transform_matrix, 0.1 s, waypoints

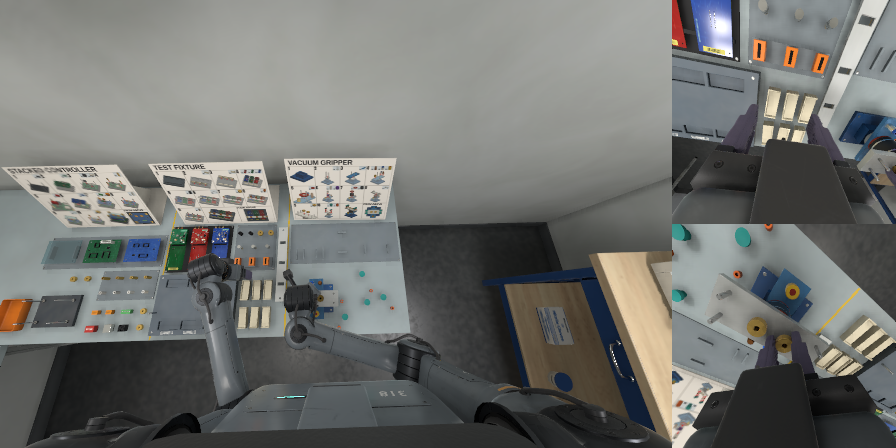R 213 96 146, 0 0 -100, -70 71 0, 23. L 299 349 155, 0 0 -100, 0 -100 0, 71. Base. Camera 212 -2 981, 31 -1 -95, -3 -100 0
right matrix: -0.713 -0.702 0.002 0.213 -0.702 0.713 0.001 0.096 -0.002 0.000 -1.000 0.146; gripper: 0.023
left matrix: 1.000 0.001 0.002 0.299 0.001 -1.000 -0.002 0.349 0.002 0.002 -1.000 0.155; gripper: 0.071
base: 0.000 0.000 0.000

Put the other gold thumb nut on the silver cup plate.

right matrix: -0.708 -0.706 0.002 0.213 -0.706 0.708 0.001 0.096 -0.002 -0.001 -1.000 0.146; gripper: 0.031
left matrix: 1.000 -0.005 -0.003 0.299 -0.005 -1.000 -0.005 0.349 -0.003 0.005 -1.000 0.155
